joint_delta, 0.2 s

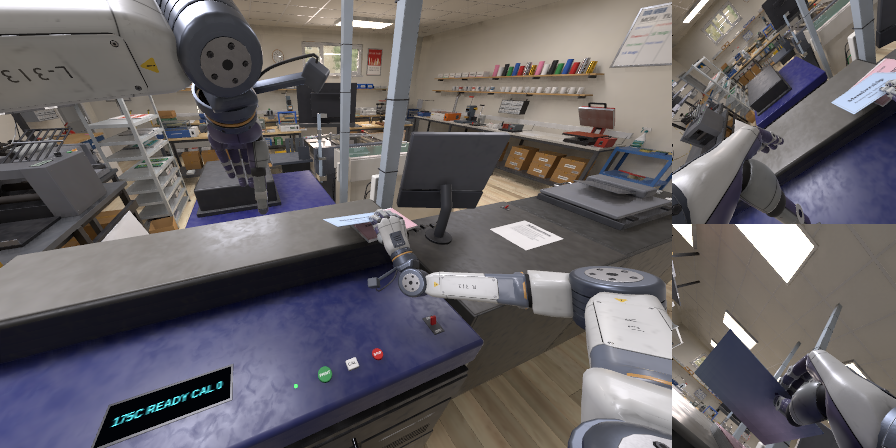R joints 66 67 -94 104 -67 -63 129, 653 -345 89, 98 -9 -17, 18 13 98, 0, tips 15 40 123, 21 53 125, 4 51 125, -13 48 121, -28 50 109. L joints 132 14 -95 89 -85 86 -105, 520 -30 287, 0 0 -100, -100 0 0, 96, tips 15 12 123, 21 -106 124, 4 -106 125, -13 -107 122, -28 -104 102. Torso joints 921. Base. Head -20 32. Camera 134 -31 446, 80 -29 -53, -34 -94 0

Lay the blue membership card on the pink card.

R516528479465456524582500t499510496i499492497m500498499r501498499l500500500 E499500
